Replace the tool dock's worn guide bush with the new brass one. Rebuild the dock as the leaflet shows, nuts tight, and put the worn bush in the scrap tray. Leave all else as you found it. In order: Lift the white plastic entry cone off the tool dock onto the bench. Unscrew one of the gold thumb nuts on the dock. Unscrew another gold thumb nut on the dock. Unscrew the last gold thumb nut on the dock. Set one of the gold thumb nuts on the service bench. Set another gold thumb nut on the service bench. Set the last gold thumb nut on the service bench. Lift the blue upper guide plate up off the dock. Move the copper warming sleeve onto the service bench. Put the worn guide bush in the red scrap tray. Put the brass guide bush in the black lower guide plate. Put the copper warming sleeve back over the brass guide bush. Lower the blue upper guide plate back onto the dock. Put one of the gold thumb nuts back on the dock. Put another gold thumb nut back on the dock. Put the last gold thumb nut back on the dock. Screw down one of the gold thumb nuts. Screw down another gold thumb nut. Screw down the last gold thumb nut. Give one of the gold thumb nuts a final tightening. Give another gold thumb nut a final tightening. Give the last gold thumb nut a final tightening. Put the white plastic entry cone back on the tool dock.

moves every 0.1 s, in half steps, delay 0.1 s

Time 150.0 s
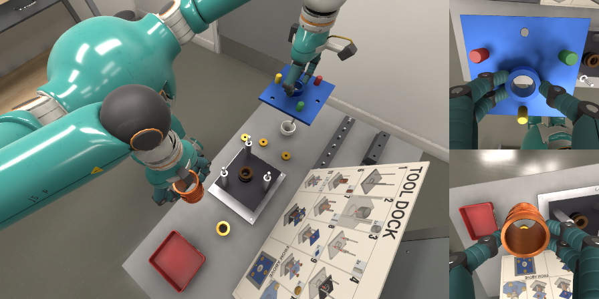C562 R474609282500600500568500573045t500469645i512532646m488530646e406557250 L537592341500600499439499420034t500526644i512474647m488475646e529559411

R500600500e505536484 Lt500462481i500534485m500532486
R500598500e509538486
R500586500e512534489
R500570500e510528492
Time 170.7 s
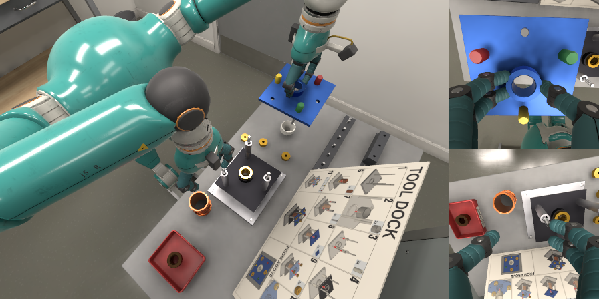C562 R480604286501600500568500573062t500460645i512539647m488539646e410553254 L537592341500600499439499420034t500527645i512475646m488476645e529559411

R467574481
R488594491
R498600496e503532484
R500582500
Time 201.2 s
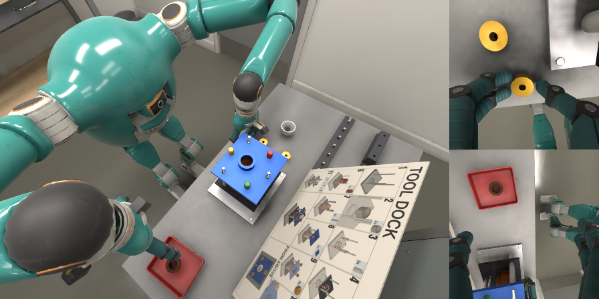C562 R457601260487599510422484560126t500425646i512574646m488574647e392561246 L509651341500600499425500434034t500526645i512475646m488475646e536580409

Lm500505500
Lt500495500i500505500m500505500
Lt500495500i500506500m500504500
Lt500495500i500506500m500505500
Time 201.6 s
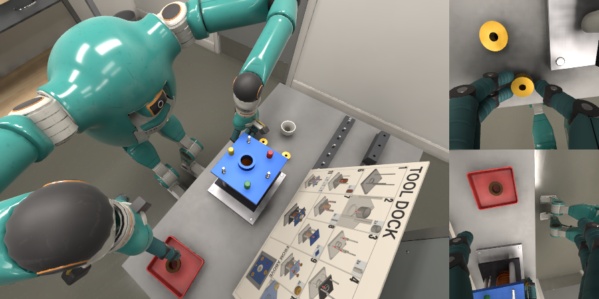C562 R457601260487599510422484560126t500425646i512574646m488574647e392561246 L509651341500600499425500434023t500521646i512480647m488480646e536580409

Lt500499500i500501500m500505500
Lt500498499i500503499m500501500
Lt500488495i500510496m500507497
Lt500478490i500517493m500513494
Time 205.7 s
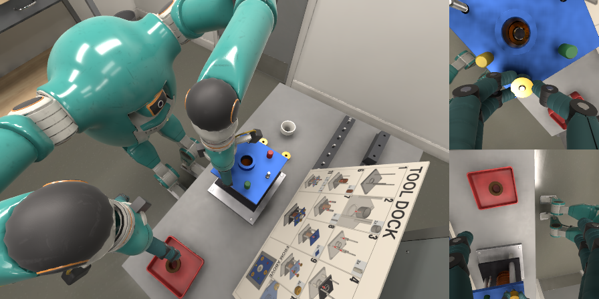C562 R457601260487599510422484560126t500425646i512574646m488574647e392561246 L493611295500600500523500403016t500517645i512483646m488484646e512557367

L498502498500550500500
L498502498500594500500
L496502498500612500500e508516498
L496502500500616500500
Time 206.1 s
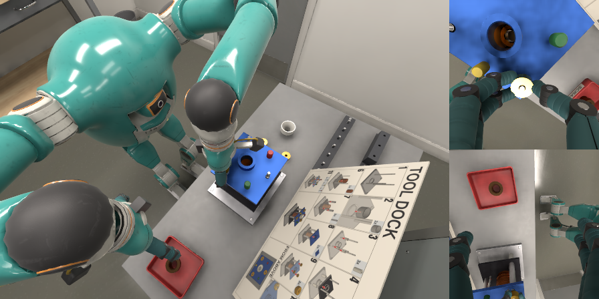C562 R457601260487599510422484560126t500425646i512574646m488574647e392561246 L493611295500600500477500403016t500517645i512483646m488484646e513559366

L496502500500618500500
L496502500500618502500
L496502500500618502500
R500500500 L498502500500610500500e506514500
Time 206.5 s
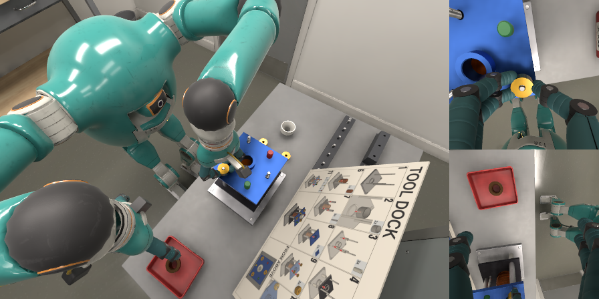C562 R457601260487599510422483560126t500425646i512574646m488574647e392561246 L492612295500600500410500457016t500517645i512483646m488484646e515564365

L498502500500568500500
L498500500500524500500
hold
hold
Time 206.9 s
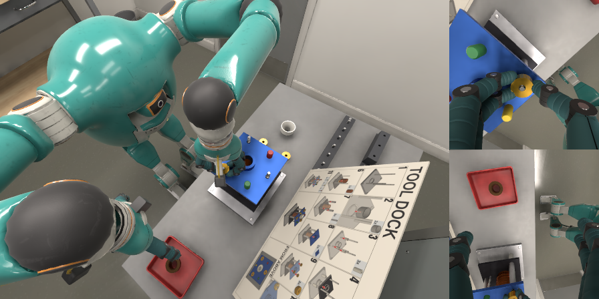C562 R457601260487599510422484560126t500425646i512574646m488574647e392561246 L492612295501600500400501498016t500517645i512483646m488484646e515565365

Lt500488495i500511496m500510496
L498500498t500501500i500501500m500501500
Lt500502500i500499500m500499500
L498498498t500502500i500498500m500498500
Lt500503500i500497500m500497500
L498494500t500507500i500493500m500493500
L500480500i500492499m500492500
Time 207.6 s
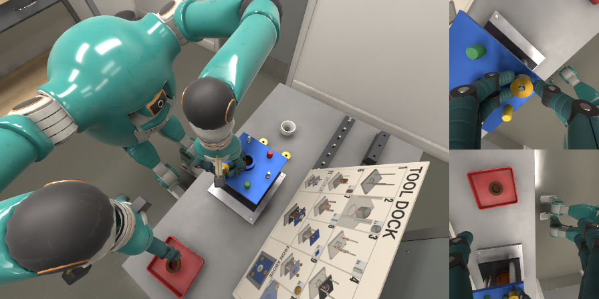C562 R457601260487599510422484560126t500425646i512574646m488574647e392561246 L492611295500600500400500497024t500520645i512480647m488479646e515564365

L502464500m500493500
L504462502500496500500t500503500i500498500m500498500
L512468507500494500500
L529482515500486500500
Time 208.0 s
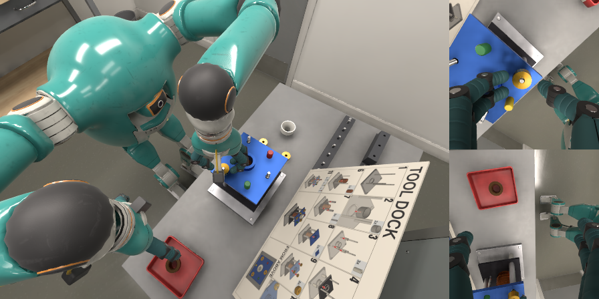C562 R457601260487599510422484560126t500425646i512574646m488574647e392561246 L492604296500600500400500496036t500527645i512473646m488473647e514561366

L545492524500476500500
L568498537500466500500
L584500546500458500500
L592502550500454500500
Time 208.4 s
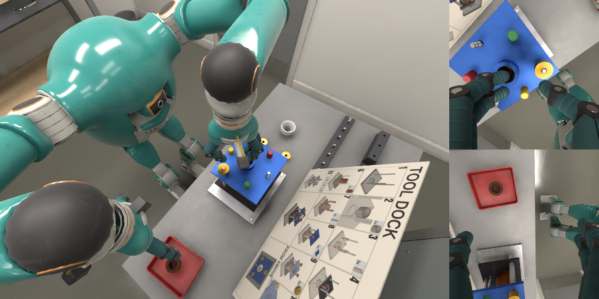C562 R457601260487599510422484560126t500425646i512574646m488574647e392561246 L504602302500600500403500475036t500527645i512474647m488474646e520561375

L594500550500452500500e528498557
L592500548500452500500
L590500548500452500500
L590510548502454500500
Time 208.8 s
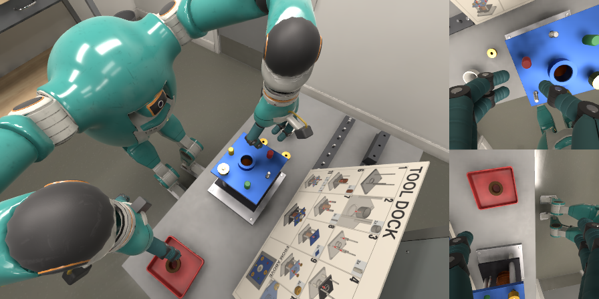C562 R457601260487599510422484560126t500425646i512574646m488574647e392561246 L525603313500600499418500442036t500527645i512474647m488474646e526562387

L584522544500458500500
L559552531500470500500
L535580521500482500500
L516596509500492498500e517532517
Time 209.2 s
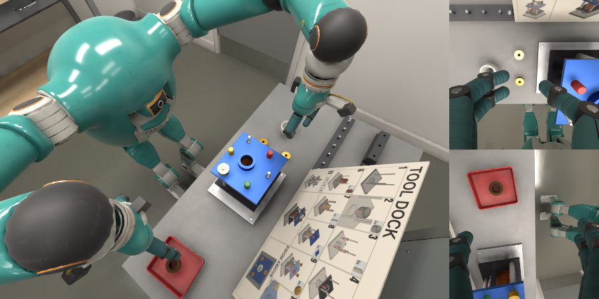C562 R457601260487599510422484560126t500425646i512574646m488574647e392561246 L540611322499600500437499422036t500527645i512474647m488474646e531568395

L504602502
L498604500500500500500
L498600500
L500580500
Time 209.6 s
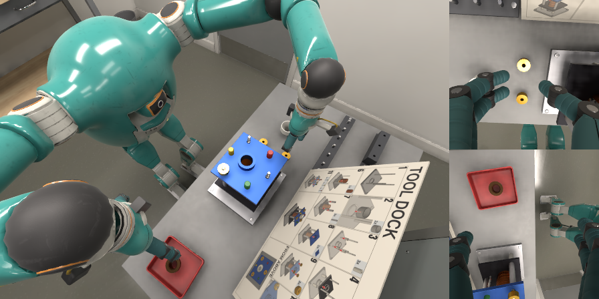C562 R457601260487599510422484560126t500425646i512574646m488574647e392561246 L542633322500600500439500421036t500527645i512474647m488474646e534576396

L500556500
L498528500
L498508500
hold
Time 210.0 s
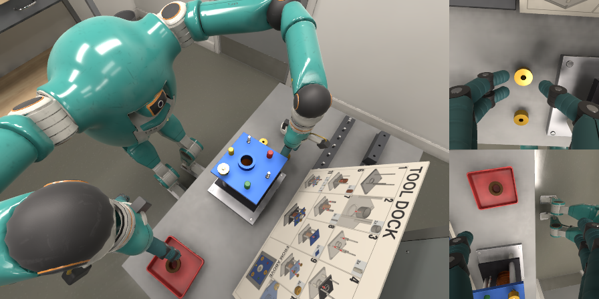C562 R457601260487599510422484560126t500425646i512574646m488574647e392561246 L541644322500600500439500421036t500527645i512474647m488474646e535580396

hold
L502514502
L502530502
L500536502
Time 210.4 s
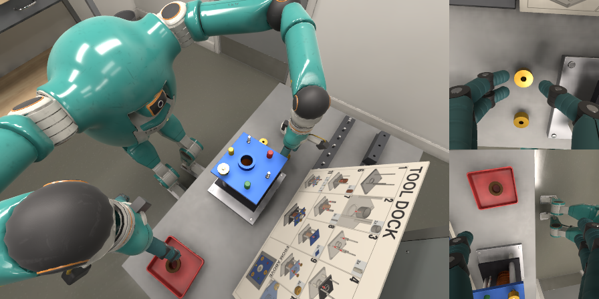C562 R457601260487599510422484560126t500425646i512574646m488574647e392561246 L542647323500600500439500421036t500527645i512474647m488474646e535582397

L498530500
L500516500
L500506500
hold
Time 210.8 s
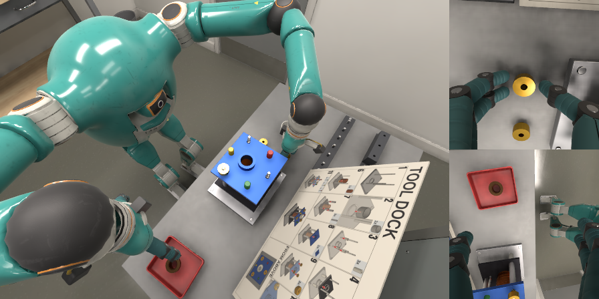C562 R457601260487599510422484560126t500425646i512574646m488574647e392561246 L542651323500600500439500421036t500527645i512474647m488474646e535584396

hold
Lt500497500i500504500m500504500
Lt500496500i500505500m500505500
Lt500496500i500505500
Lt500496500i500505500m500505500
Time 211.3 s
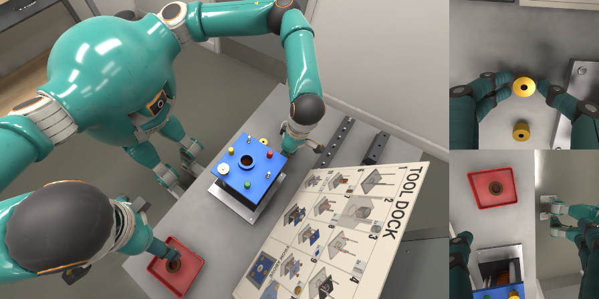C562 R457601260487599510422484560126t500425646i512574646m488574647e392561246 L542651323500600500439500421029t500524645i512478647m488478646e535584396

Lt500496500i500505500m500505500
Lt500496500i500505500m500505500
Lt500496500i500505500m500505500
Lt500501500i500505500m500505500
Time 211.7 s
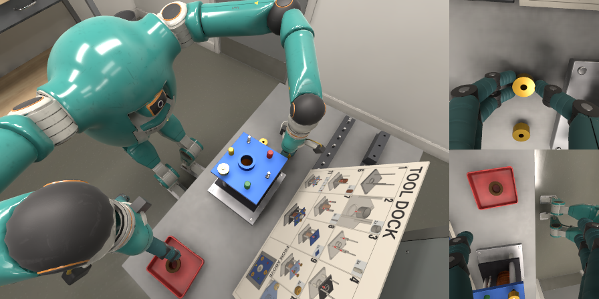C562 R457601260487599510422484560126t500425646i512574646m488574647e392561246 L542651323500600500439500421021t500520645i512482647m488483647e535584396

Li500500499m500505500
Lt500491497i500507497m500506498
Lt500480492i500513494m500511495
Lt500479492i500514495m500512495
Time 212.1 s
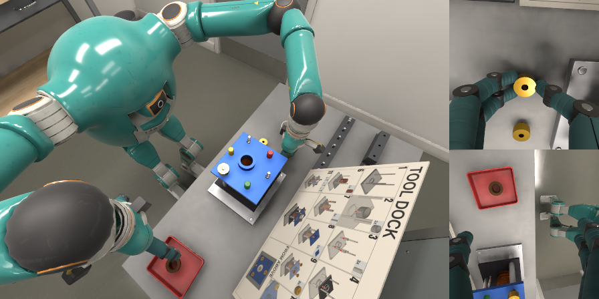C562 R457601260487599510422484560126t500425646i512574646m488574647e392561246 L542651323500600500439500421017t500519645i512484646m488485647e535584397

L500496500t500483493i500513496m500512495
L500480500
L500458500i500513495
L500430500m500513495
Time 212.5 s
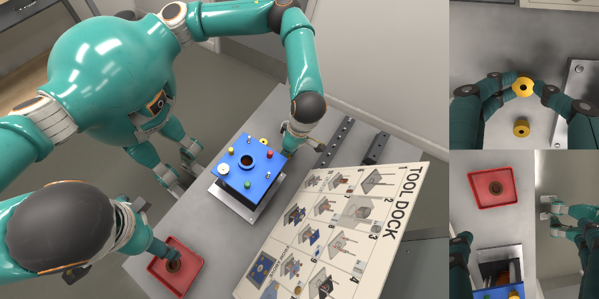C562 R457601260487599510422484560126t500425646i512574646m488574647e392561246 L542647323500600500439500421016t500518645i512484646m488485646e535582397

L500408500t500482493i500514494m500514494e490452498
L502398498t500480491i500516493m500516493
L502396500t500478490i500518493m500517492
L500398500t500477489i500518492m500518492
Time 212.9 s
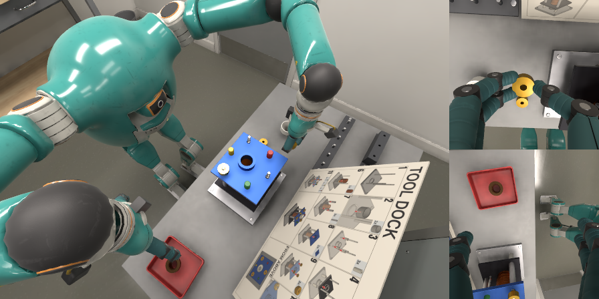C562 R457601260487599510422484560126t500425646i512574646m488574647e392561246 L542625323500600500439500421016t500518645i512485646m488485646e533572397

L498400498500498500500
L489406486500490500500
L479416473502480500500
L460444452502462500500
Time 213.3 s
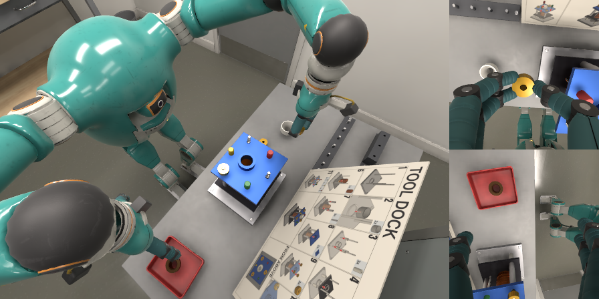C562 R457601260487599510422484560126t500425646i512574646m488574647e392561246 L539605320500600500445500416016t500518644i512485646m488485646e528563392

L445472434500448500500
L437492427500440498500e461478434
L435498423500438498500
L437498425500438500500
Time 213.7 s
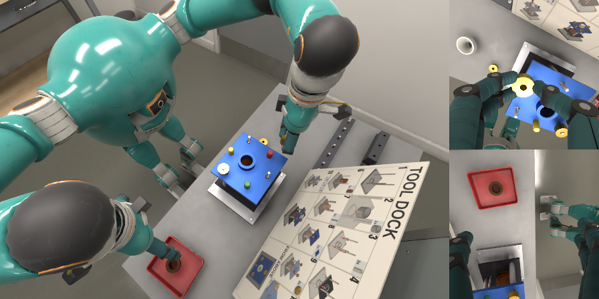C562 R457602260487599510422483560126t500425646i512574646m488574647e392561246 L526601304500600500486500401016t500518644i512485646m488485646e520559377

L441500428498442500500
L454502444498454498500
L468506465500470500500
L485512483500484500500
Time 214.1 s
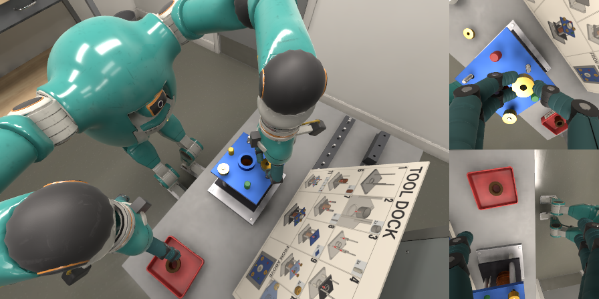C562 R457601260487599510422484560126t500425646i512574646m488574647e392561246 L516601292500600501520501402016t500518644i512485646m488485646e512559365

L494516492498494500500
L498512498
L500504500
L500500500500500500500
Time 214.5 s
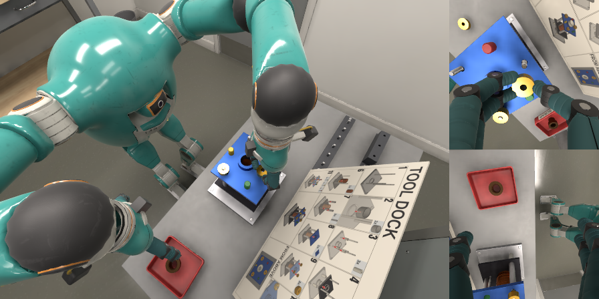C562 R457601260487599510422484560126t500425646i512574646m488574647e392561246 L515604291500600500523500403016t500518644i512485646m488485646e512560364

L500500500
L502500500
L510504502
L518508505
L520512505
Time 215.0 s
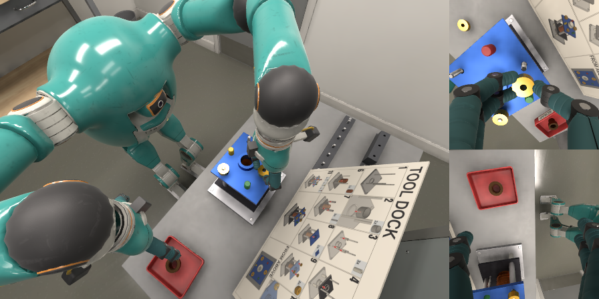C562 R457601260487599510422484560126t500425646i512574646m488574647e392561246 L517605291500600500523500403016t500518644i512485646m488485646e513560365

L516514503
L510518502
L504522502
L500524500
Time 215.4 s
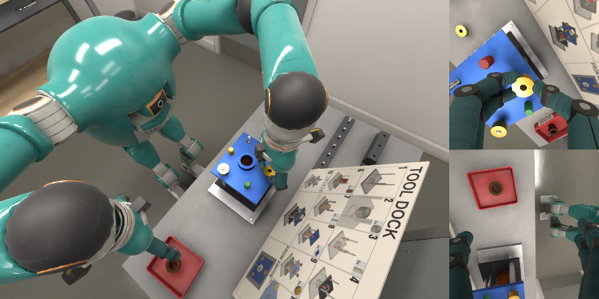C562 R457601260487599510422484560126t500425646i512574646m488574647e392561246 L519609292500600500523500403016t500518644i512485646m488485646e514562366

L498520500
L498512500
hold
hold
L500504498500550500500
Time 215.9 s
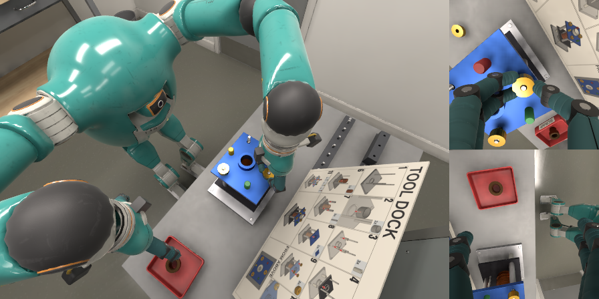C562 R457601260487599510422484560126t500425646i512574646m488574647e392561246 L519611292500600500523500403016t500518644i512485646m488485646e515563366

L498504498500598500500
L498504500502614500500
L498504500502618500500
L498504500500620502500
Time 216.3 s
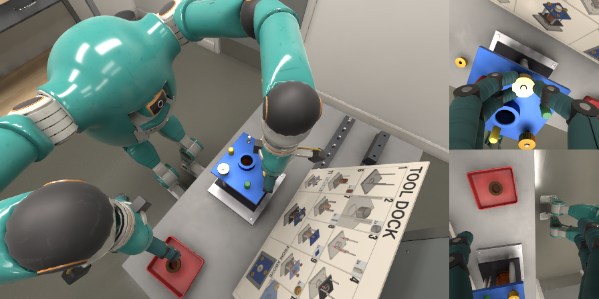C562 R457601260487599510422484560126t500425646i512574646m488574647e392561246 L519611292500600500457500410016t500518644i512485646m488485646e516566365

L498504500500620502500e504506500
L498504500500620500500
L498504498502610500500
L498504498502570500500
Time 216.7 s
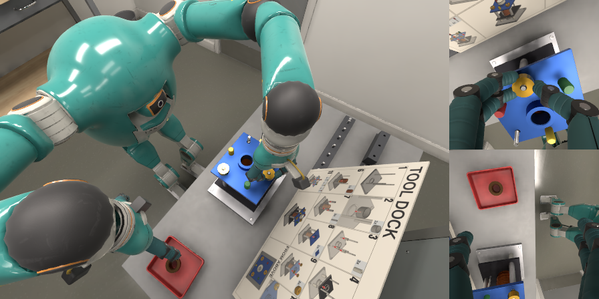C562 R457601260487599510422484560126t500425646i512574646m488574647e392561246 L519611292500600500403500477016t500518644i512485646m488485646e517567365

L498502498500526500500
hold
hold
Lt500488495i500509497m500510496
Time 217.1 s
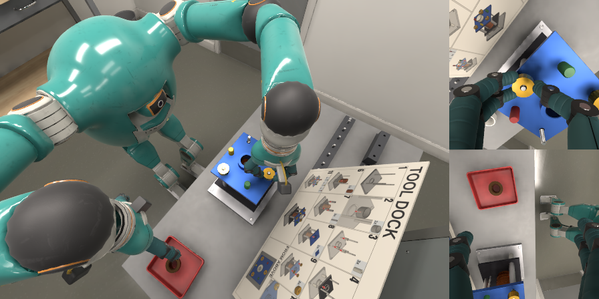C562 R457601260487599510422484560126t500425646i512574646m488574647e392561246 L519611292501600500400501497019t500520645i512484646m488484646e517568365

Lt500501500i500501500m500501500
Lt500502500i500499500m500499500
L498500498t500503500i500498500m500498500
Lt500503500i500497500m500497500
L500496500t500507500i500492500m500491500
L500480500t500505501i500490500m500490500
L500464500i500493500
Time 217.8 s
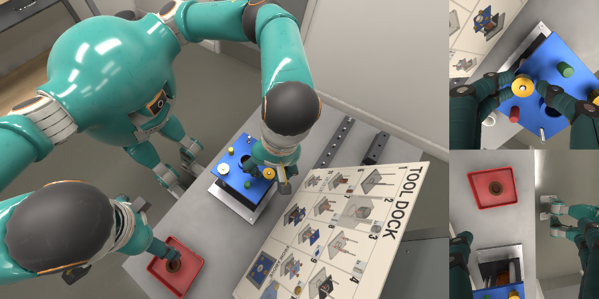C562 R457601260487599510422484560126t500425646i512574646m488574647e392561246 L519610292500600500400500497032t500526645i512477646m488477646e516567365

L500462506500498500500m500497500
L503468514500492500500t500501500
L505480530500482500500m500501500
L506492550500472500500
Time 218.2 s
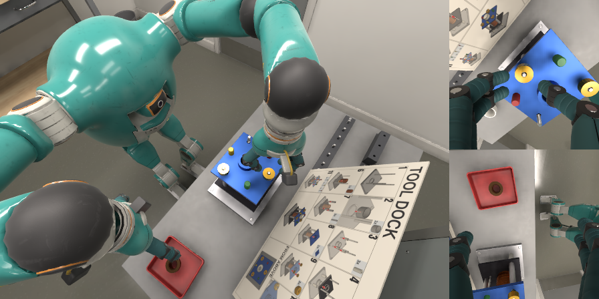C562 R457601260487599510422484560126t500425646i512574646m488574647e392561246 L519603295500600500400500490036t500527645i512474646m488473646e517563368

L509498574500456502500
L510500594500444502500
L512500602500440500500
L512502604500440500500e530488603
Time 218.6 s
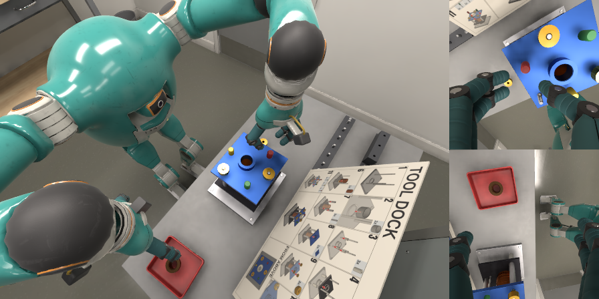C562 R457601260487599510422484560126t500425646i512574646m488574647e392561246 L522603314501600499411500453036t500527645i512474646m488474646e526562387

L512510602502442502500e522490601
L510522592502446502500
L507552566500460502500
L506582540500476502500
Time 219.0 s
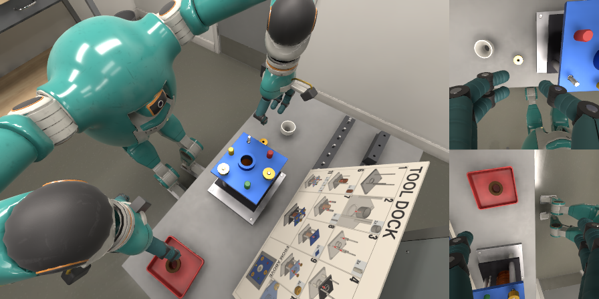C562 R457601260487599510422484560126t500425646i512574646m488574647e392561246 L524609334500600499436500423036t500527645i512474646m488474646e531562407

L503596518
L500600504
L500604500e512536497
L500600500e510534494
